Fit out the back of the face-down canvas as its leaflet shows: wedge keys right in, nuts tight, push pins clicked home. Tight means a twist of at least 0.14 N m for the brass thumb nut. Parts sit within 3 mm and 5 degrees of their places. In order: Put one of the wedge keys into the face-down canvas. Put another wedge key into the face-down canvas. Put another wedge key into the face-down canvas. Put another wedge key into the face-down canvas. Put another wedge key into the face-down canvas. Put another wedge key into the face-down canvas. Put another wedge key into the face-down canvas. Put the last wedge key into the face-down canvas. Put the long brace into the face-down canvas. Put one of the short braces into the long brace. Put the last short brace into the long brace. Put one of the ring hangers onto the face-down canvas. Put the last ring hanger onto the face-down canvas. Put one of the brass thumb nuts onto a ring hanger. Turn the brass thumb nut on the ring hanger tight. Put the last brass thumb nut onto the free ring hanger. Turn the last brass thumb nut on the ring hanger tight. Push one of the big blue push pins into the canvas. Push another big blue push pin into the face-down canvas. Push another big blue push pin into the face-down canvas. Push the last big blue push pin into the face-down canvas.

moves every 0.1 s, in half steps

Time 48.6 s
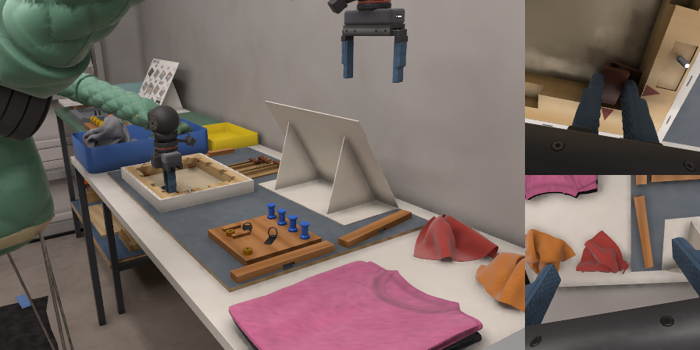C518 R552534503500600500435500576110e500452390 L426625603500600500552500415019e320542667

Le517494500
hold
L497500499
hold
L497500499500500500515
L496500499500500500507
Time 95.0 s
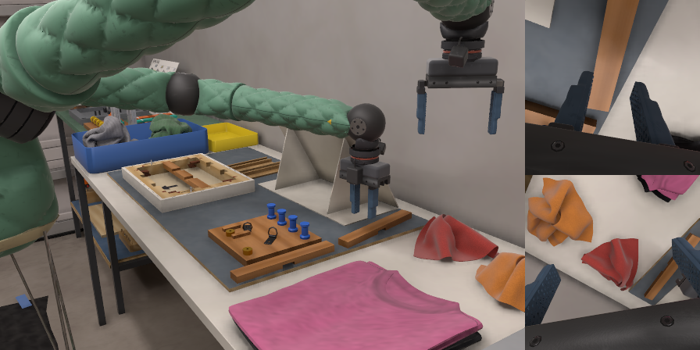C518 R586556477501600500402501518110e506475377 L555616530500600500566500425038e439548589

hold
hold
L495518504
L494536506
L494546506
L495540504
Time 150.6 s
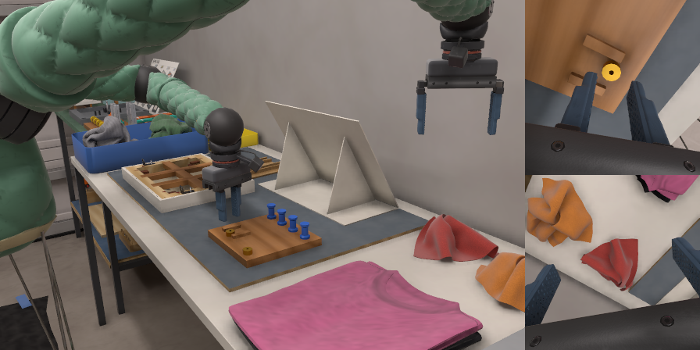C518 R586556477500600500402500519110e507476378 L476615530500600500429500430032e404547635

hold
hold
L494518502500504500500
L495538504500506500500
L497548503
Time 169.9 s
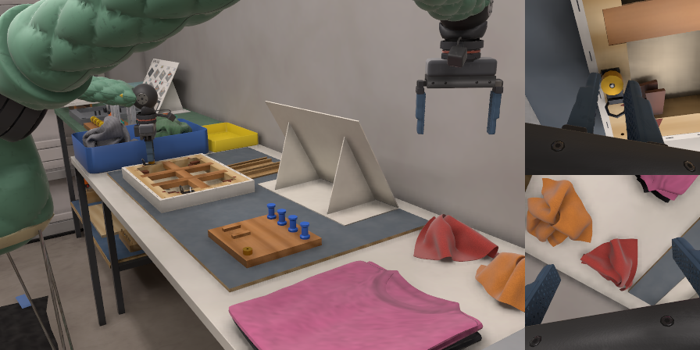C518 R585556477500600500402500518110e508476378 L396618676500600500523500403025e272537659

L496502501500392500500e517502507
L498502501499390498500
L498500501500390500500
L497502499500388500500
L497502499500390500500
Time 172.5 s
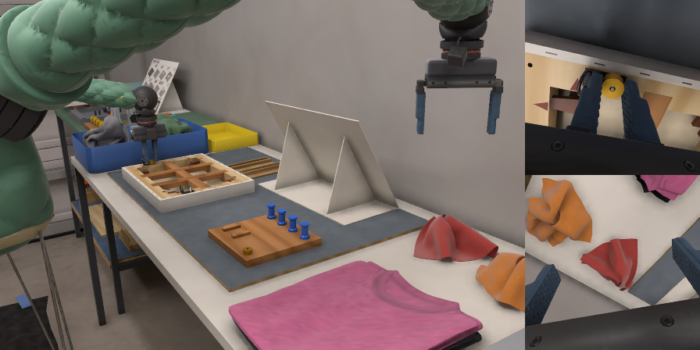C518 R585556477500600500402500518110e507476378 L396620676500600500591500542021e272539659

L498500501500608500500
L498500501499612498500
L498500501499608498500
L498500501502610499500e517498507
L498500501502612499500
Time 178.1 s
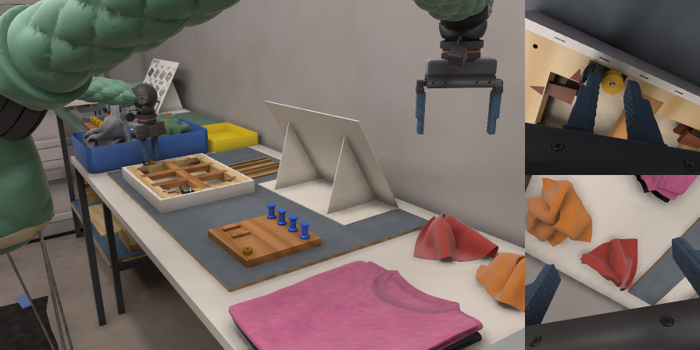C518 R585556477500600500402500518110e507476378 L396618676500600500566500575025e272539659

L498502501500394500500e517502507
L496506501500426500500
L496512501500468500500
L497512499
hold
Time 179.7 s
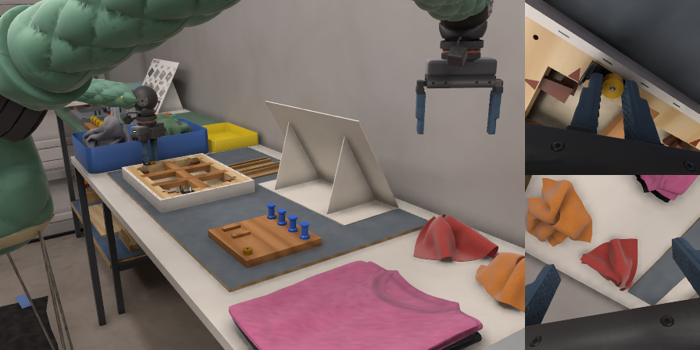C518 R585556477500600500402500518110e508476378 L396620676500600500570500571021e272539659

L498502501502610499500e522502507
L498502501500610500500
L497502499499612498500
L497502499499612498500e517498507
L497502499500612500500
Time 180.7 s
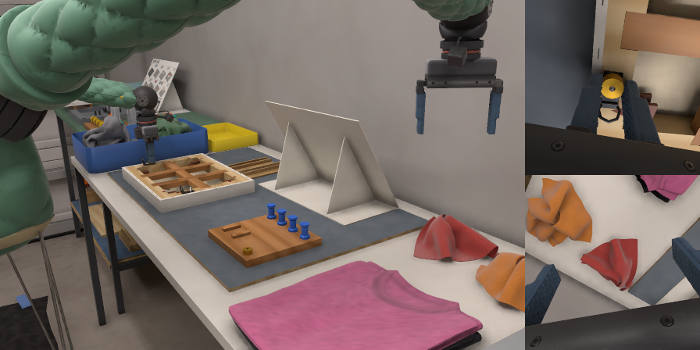C518 R585556477500600500402500519110e507476378 L396620676500600500533500406021e272537660

L496502499500610500500
L496502501500612500500e524498508
L496502501500610500500
L496502501500610500500
L496502501500610500500
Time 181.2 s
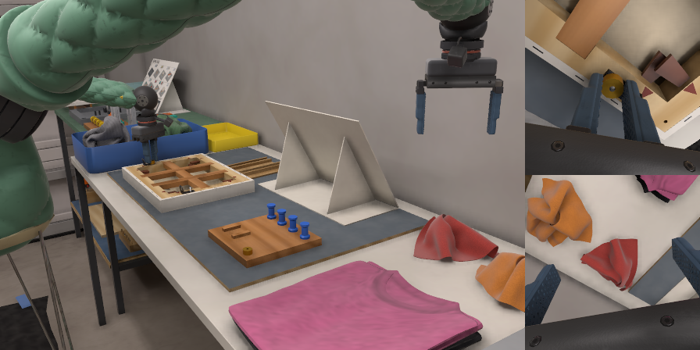C518 R585556477500600500402500518110e507476378 L396620676500600500437500423021e273536660

L496502501500612500500
L496504501500608500500e524498508
L496504501500608500500
L496504501500610500500
L496504501500612500500
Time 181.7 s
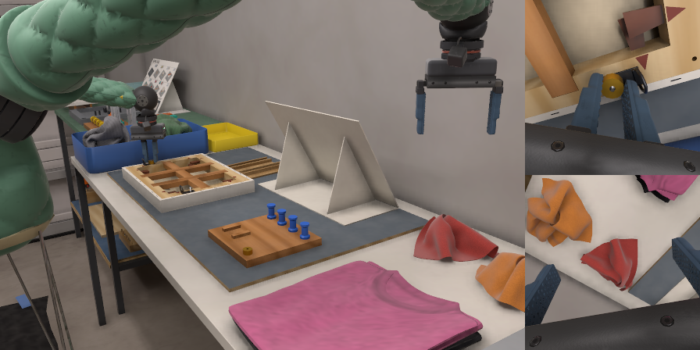C518 R585556477500600500402500518110e507476378 L396620676500600500401500513021e273536660

L498504501500612500500
L498504501500610500500e520496508
L498504501500610500500
L498504501499610498500
L498504501499598498514
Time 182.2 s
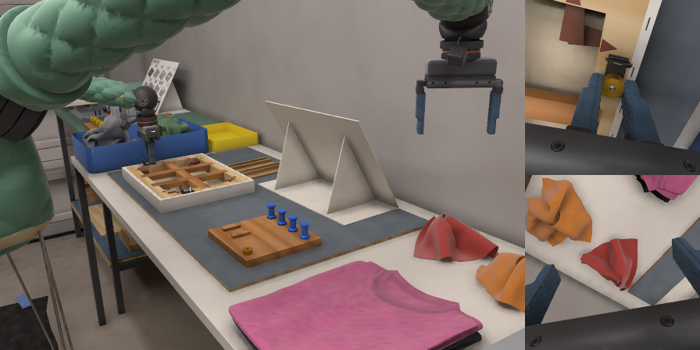C518 R585556477500600500402500518110e508476378 L396620676500600500457500590021e273535660

L498504501502556499504
L498504501502520499500
hold
hold
hold
L498498501500486500500
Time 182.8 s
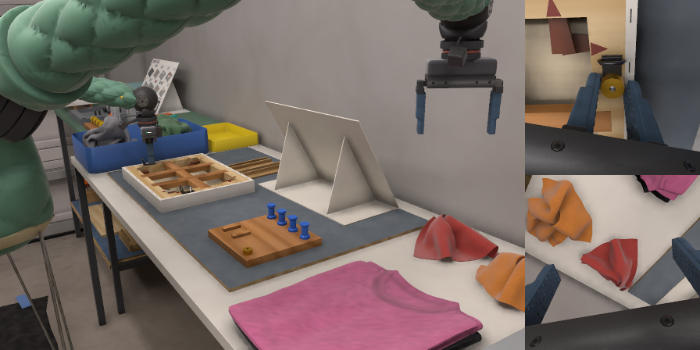C518 R585556477500600500402500519110e507476378 L396620676500600500472500596025e273535660

L498492501500446500500
L498488501499408498500e519500506
L498492501499392498500e522498507
L498498501500390500500e522504507
L496502501498388501500
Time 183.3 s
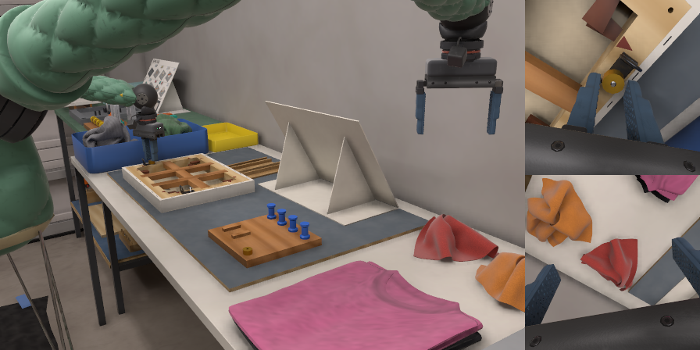C518 R585556477500600500402500519110e507476378 L397618676500600500414500550025e273535660

L496502501500388500500
L496502499500390500500e519506506
L497502499499390498500
L498502501499388498500
L498502501500390500500e522506507
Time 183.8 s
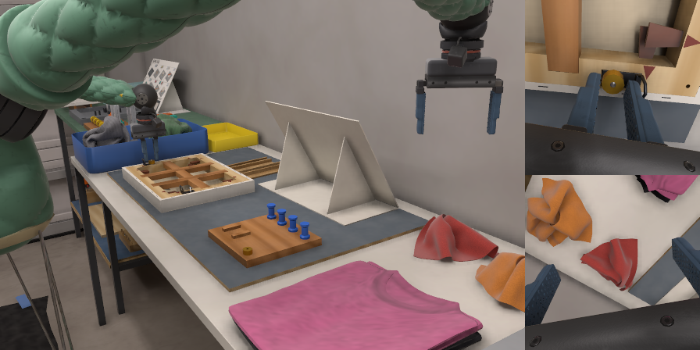C518 R585556477500600500402500518110e507476378 L396618676500600500413500451025e272536660

L498502501500390500500
L497502499500388500500
L496502499500388500500
L496502499500388500500e519506506
L498500501500392500500
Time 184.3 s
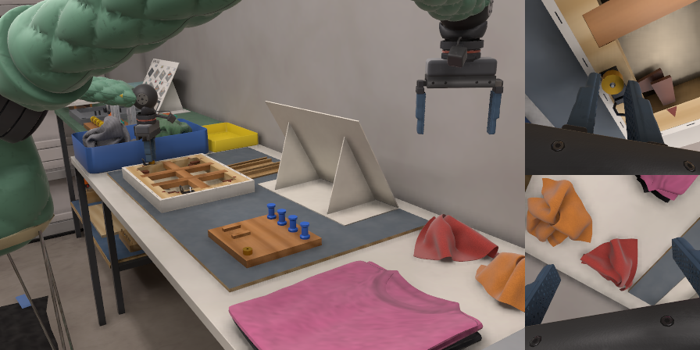C518 R585556477500600500402500518110e507476378 L396618676500600500496500400025e272537660

L498500501500388500500
L498502501500388500500e519508506
L498502501500388500500
L497502499500388500500
L497504499500388500500e517502507
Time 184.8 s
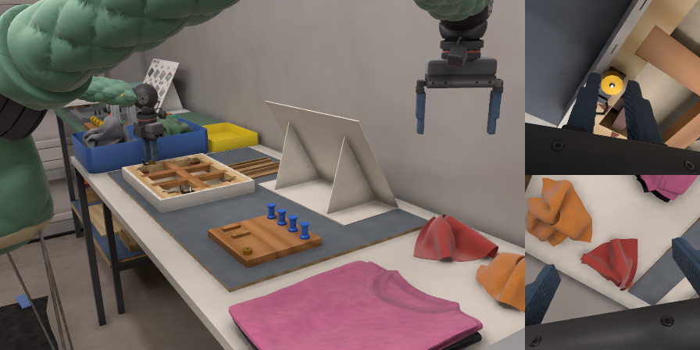C518 R585556477500600500402500518110e507476378 L396618676500600500583500444025e272538659

L498502501500388500500
L498500501500390500500
L496502499500388500500
L496504501500404500500
L496510501500444500500
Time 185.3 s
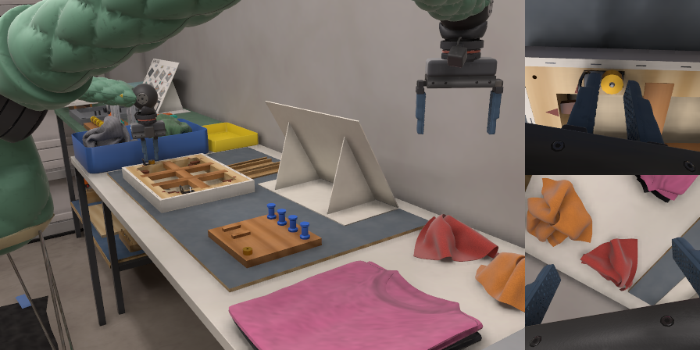C518 R585556477500600500402500518110e507476378 L396618676500600500592500540025e272538659

L497514499500482500500
L497510499
hold
hold
L498502501500500500488
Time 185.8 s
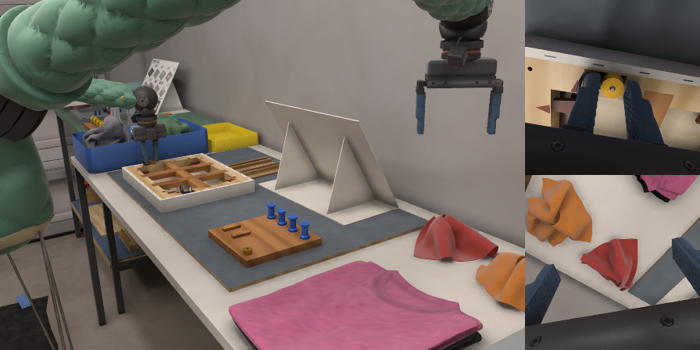C518 R585556477500600500402500518110e507476378 L396620676500600500588500547025e272539659

L498500501
hold
hold
L496500499499502498500
L496500499499532498500
L496500501502576499500e520494508
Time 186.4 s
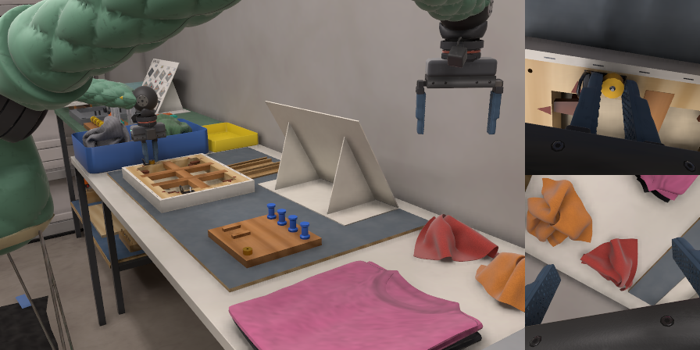C518 R585556477500600500402500519110e507476378 L396620676500600499592500540021e272539659

L498500501502604499500
L498500501500612500500
L498500501500610500500
L498500501500612500500
L498500501499612498500e517498507
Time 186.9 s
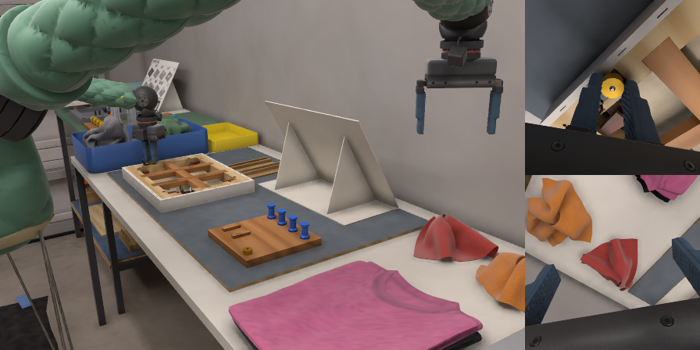C518 R585556477500600500402500518110e507476378 L396620676500600500583500444021e272538660

L498500501499612498500
L496500501502612499500
L496500501502612499500
L498500501500610500500e520498508
L498500501500612500500
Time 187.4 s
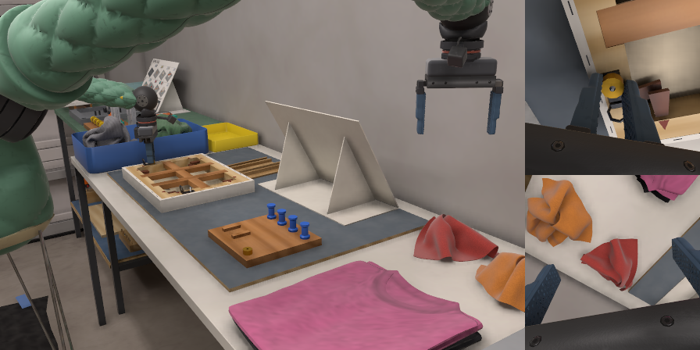C518 R585556477500600500402500519110e507476378 L396620676500600500506500400021e273537660

L498500501500614500500
L496500499500610500500
L496502501500590500500
L498502501500468500500
hold
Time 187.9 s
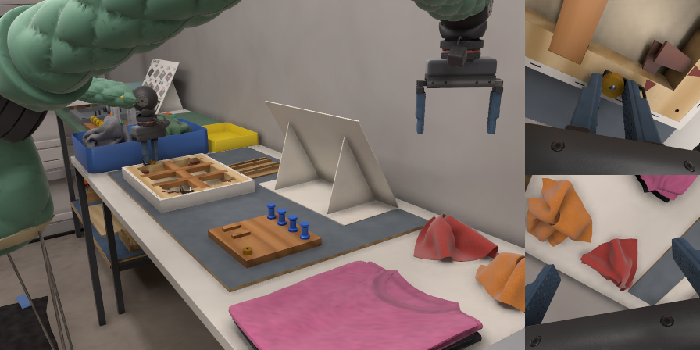C518 R585556477501600500402500518110e507476378 L396620676500600500436500423022e273537660

hold
hold
hold
L497502499499540498500
L497502499499582498500e517496507
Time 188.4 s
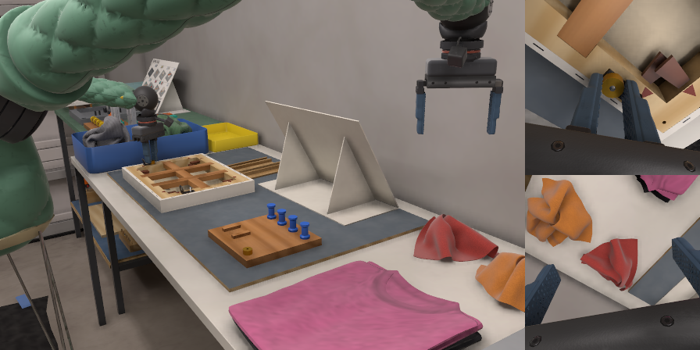C518 R585556477500600500402500518110e507476378 L396620676500600500442500419022e273537660

L498502501502602499500
L498502501502604499500
L498502501500602500500
L498502501500594500514
L498502501500560500503
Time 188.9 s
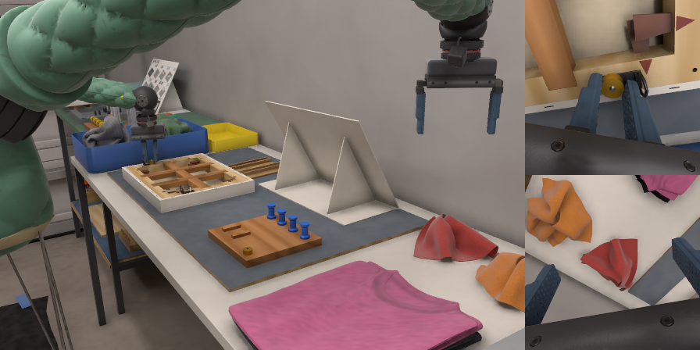C518 R585556477500600500402500518110e507476378 L396620676500600500400500495022e273536660

hold
L496502501500504500500
hold
hold
hold
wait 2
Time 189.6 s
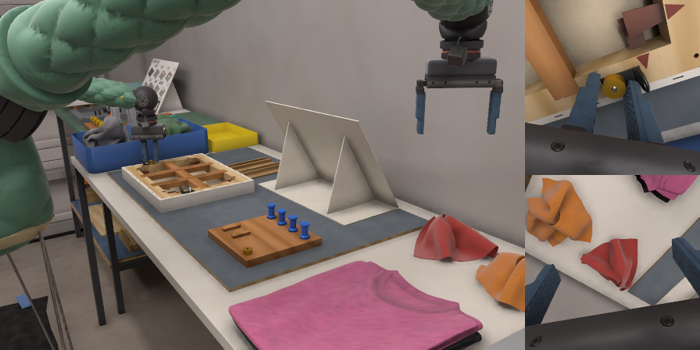C518 R585556477500600500402500518110e507476378 L396620676500600500400500506025e273537660

L497474499e513490506
L500448494500498500506e513486506
L519444459500484500500e529492511
L539464420500466500500e548500517
L554480396500450500500e565506521
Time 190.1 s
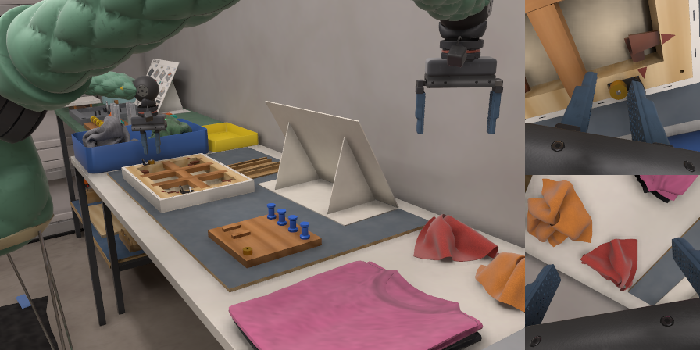C518 R585556477501600500402500519110e507476378 L401610668500600500400500494031e275534661

L558490388500442500500
L559498385500442500500
L556500389499446498500
L554502389497448499500e598520518
L556502384497448499500e612518517
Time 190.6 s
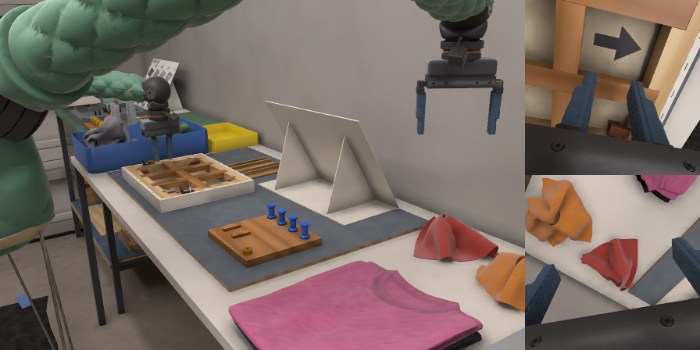C518 R585556477500600500402500518110e507476378 L417609638500600501416500446031e293538665

L558502388500450500500
L558502388500448500500
L559500385497448499500
L557500386497448499500
L556500389500448500500e633526493
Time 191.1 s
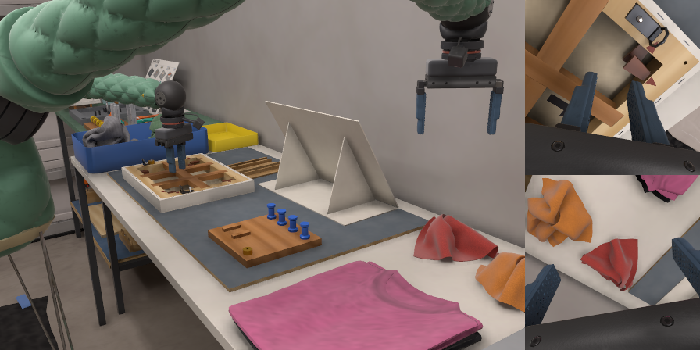C518 R586556477500600500402500518110e507476378 L433609607500600500450500414031e320545667

L557500386500448500500
L558500388499448498500
L558502388499448498500
L556502391500450500500
L555502387500448500500e640534452
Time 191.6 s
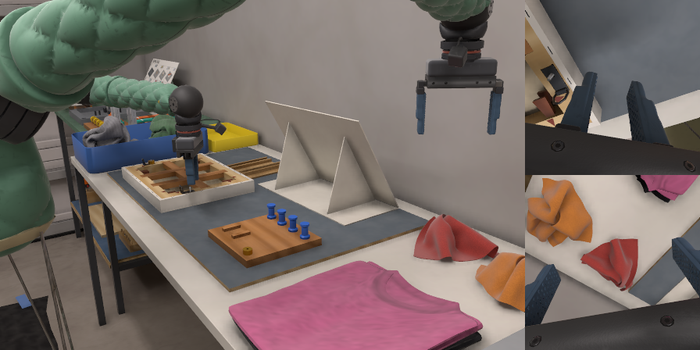C518 R586556477500600500402500518110e507476378 L449609578500600500495500400031e353553661

L556500384499448498500e637532444
L556500389499448498500e631532438
L558500388499448498500
L559500385499448498500
L558500388500448500500
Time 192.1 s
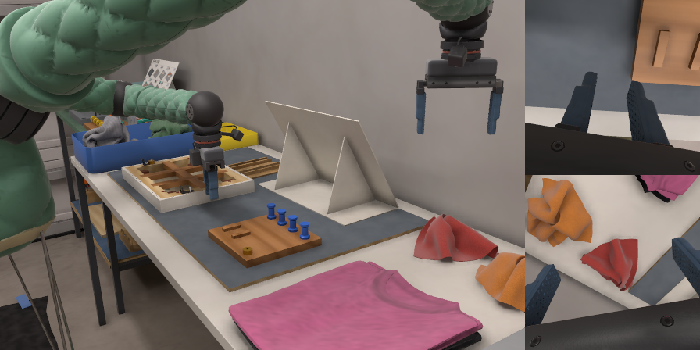C518 R586556477500600500402500519110e507476378 L464609550500600500538500407031e384561645

L555500387498448501500
L557502386499446498500
L556506389499444498500
L550512397499448498500
L545518405499454498500
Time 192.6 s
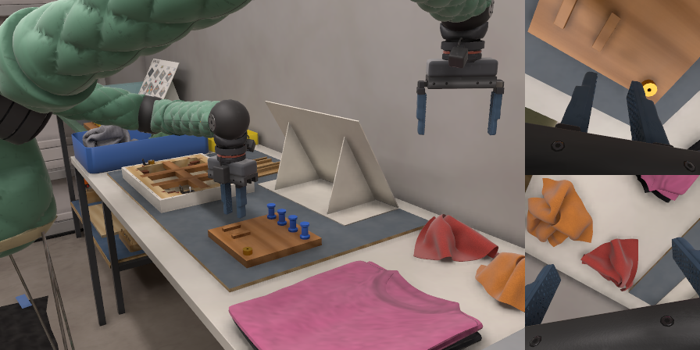C518 R586556477500600500402500519110e507476378 L481610518500600500580500440031e410569622

L533526427499464498500
L522526450499476498500
L510518475499488498500
hold
hold
